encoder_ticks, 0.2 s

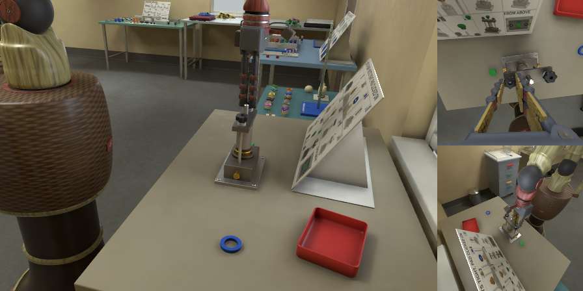R joints 9 17 28 89 0 46 -167, 608 -90 994, 0 0 -100, -37 -93 0, 27. Torso joints 255. Base. Camera 495 -913 1263, 4 89 -44, 100 -3 3
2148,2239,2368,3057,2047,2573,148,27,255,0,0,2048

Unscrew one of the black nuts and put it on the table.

2147,2241,2368,3055,2047,2574,139,38,255,0,0,2048
